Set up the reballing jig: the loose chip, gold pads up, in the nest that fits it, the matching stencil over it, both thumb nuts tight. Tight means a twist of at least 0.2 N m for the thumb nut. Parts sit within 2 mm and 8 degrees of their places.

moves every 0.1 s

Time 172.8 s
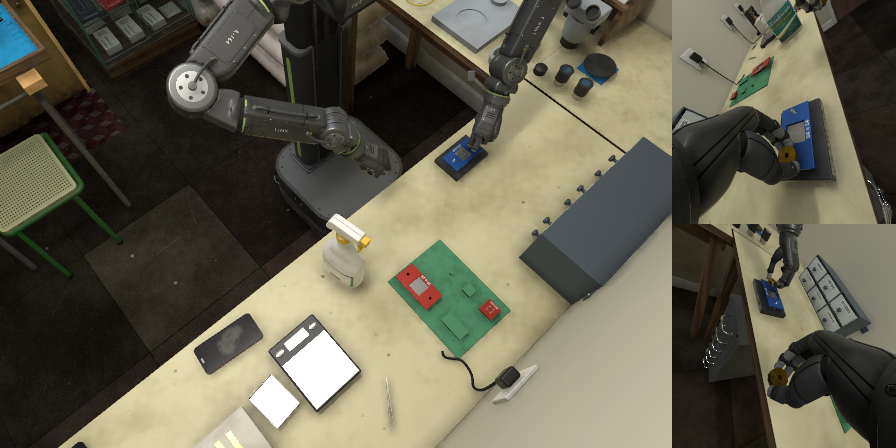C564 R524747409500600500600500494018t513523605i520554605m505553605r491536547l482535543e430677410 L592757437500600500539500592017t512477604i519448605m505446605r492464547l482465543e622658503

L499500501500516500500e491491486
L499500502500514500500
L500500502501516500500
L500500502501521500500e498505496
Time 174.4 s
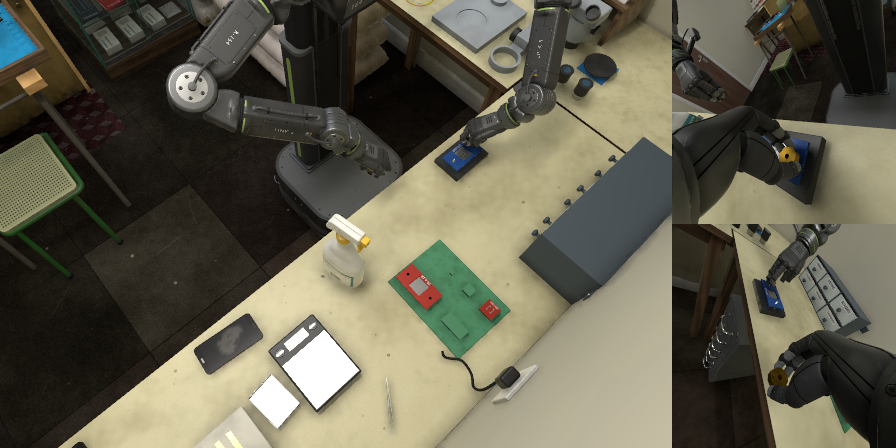C564 R524747409500600500600500494018t513523605i520554605m505553605r491536547l482535543e430678410 L593757437500600500600500499017t513478605i519449605m505447604r492464547l482465543e616671494

L499499501500515500500
L499499501500509500500t500481494
hold
hold
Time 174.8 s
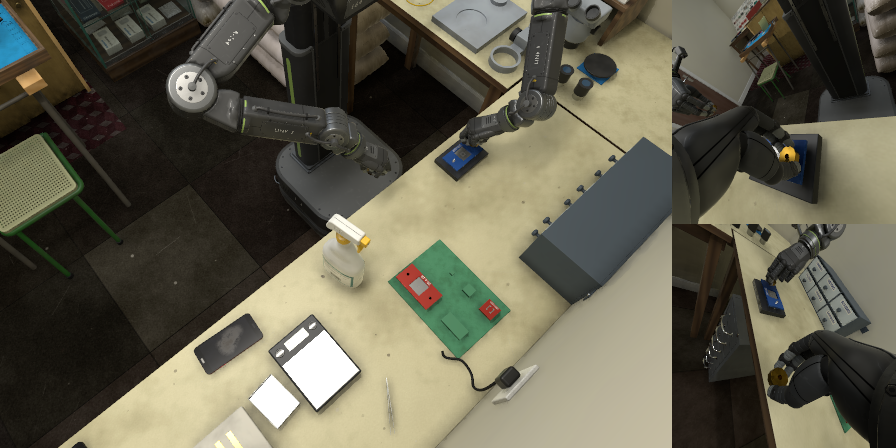C564 R524747409500600500600500494018t513523605i520554605m505553605r491536547l482535543e430678410 L593757437500600501599500485017t513478604i519449605m505447604r492464547l482465543e614672492

hold
L499498501
hold
L499497502
L498496502
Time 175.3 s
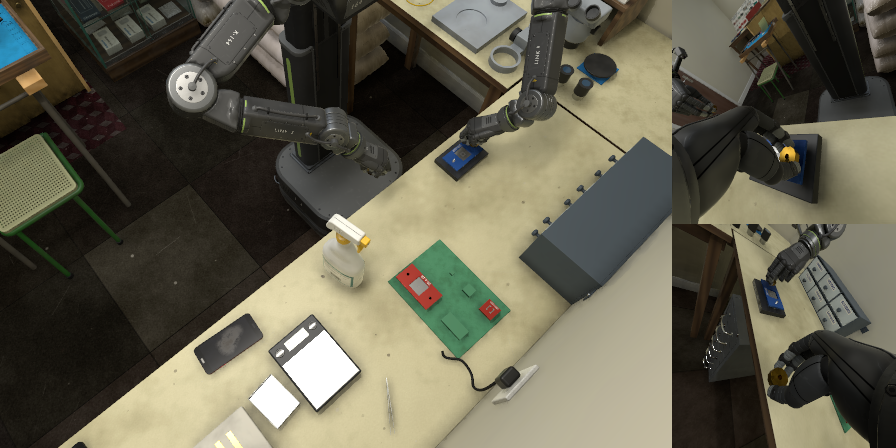C564 R524747409500600500600500494018t513523605i520554605m505553605r491536547l482535543e430678411 L593757437500600501599500485017t513478604i519449605m505447605r492464547l482465543e614672492

hold
hold
hold
L498498501t501490498i500504499m500503499
Lt499500500i500501500m500501500
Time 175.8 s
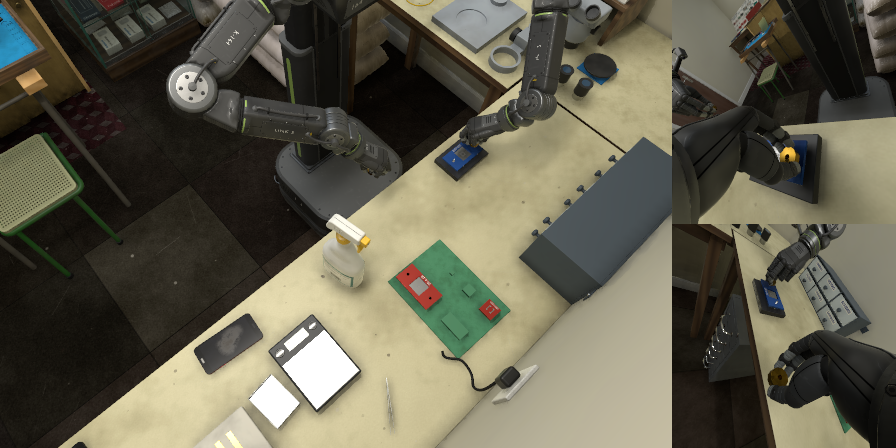C564 R524747409500600500600500494018t513523605i520554605m505553605r491536547l482535543e430678411 L593757438500600501599500485018t512478605i519449605m505447605r492464547l482465543e614672492

L499499501t500501500i500499500m500499500
Lt500501500i500498500m500498500
Lt500501500i500497500m500497500
Lt500501500i500496500m500496500
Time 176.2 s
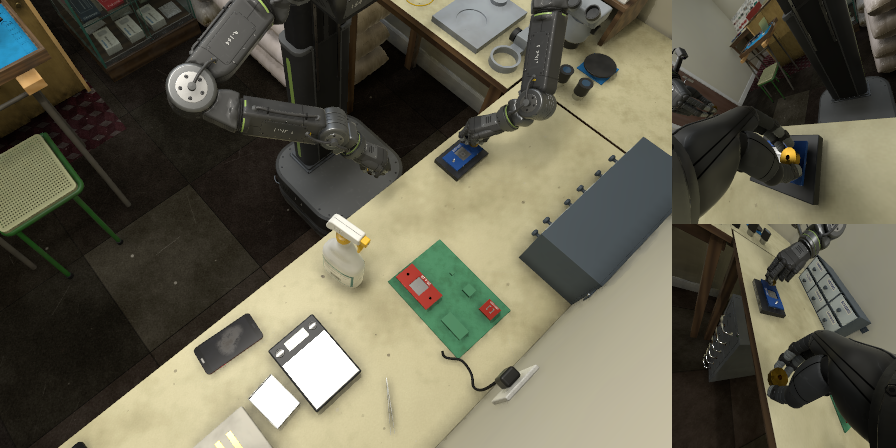C564 R524747409500600500600500494018t513523605i520554605m505553605r491536547l482535543e430678411 L592757438500600500599500485023t512481605i520447605m505445605r492464547l482465543e614672492

Lt500506499i500490500m500492500r500500502l500500502
L500499501t500506499r500501503l500501502
Lt500503499i500492500r500502506l500502505
Lm500498500r500501504l500501503
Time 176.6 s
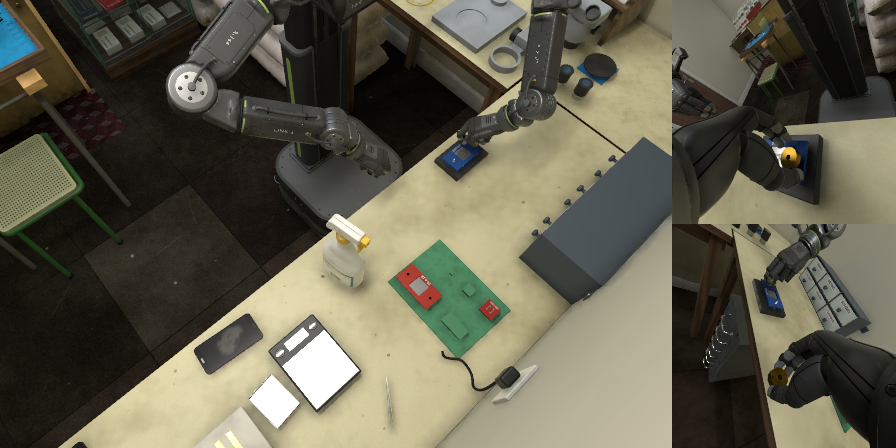C564 R524747409500600500600500494018t513523605i520554605m505553605r491536547l482535543e430678410 L592757437500600500599500485036t512486604i520437605m505437605r492466551l482467546e614672492

L500499501500499500500t500499500m500499500r500500503
L500499501500491500500r500500502l500500501
L499499502500482500500r500501503l501501503
L500499502499472500500
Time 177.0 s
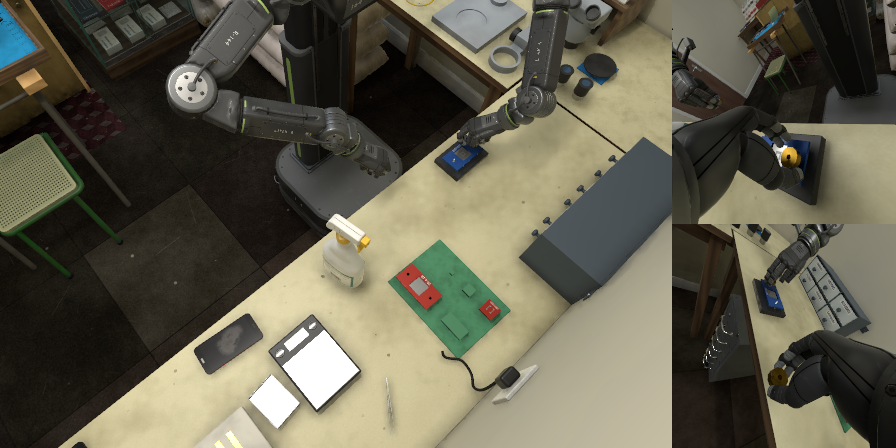C564 R524747409500600500600500494018t513523605i520554605m505553605r491536547l482535543e430678410 L592757437500600501600500498037t512486604i520436605m505437605r492466554l482467549e615671494

L500499502499465500500
Rt501513497m501497499 L500499501500460500500
L500499501500456500500
L500500500500452500500
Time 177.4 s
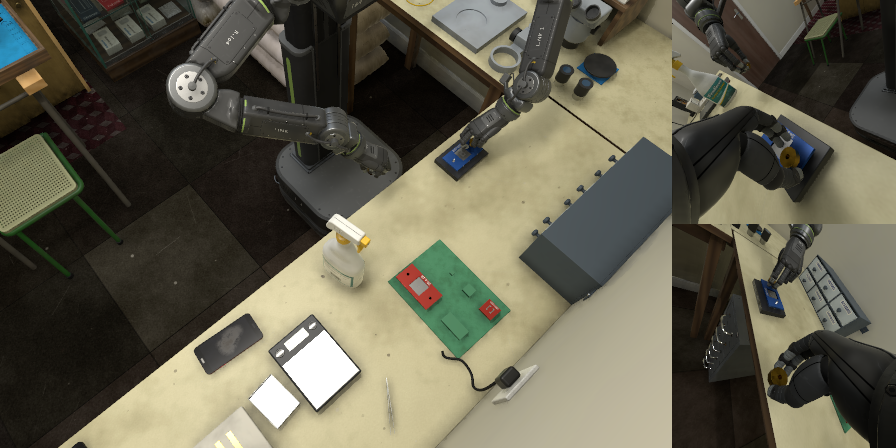C564 R524747409500600500600500494018t513523605i520554605m506553605r491536547l482535543e430678410 L592757437501600501589499545037t512486604i520436605m505437605r492467555l483468550e621667501

L500500500499450500500
L500499501499457500500
L500499501499466500500
L500499500499472501500
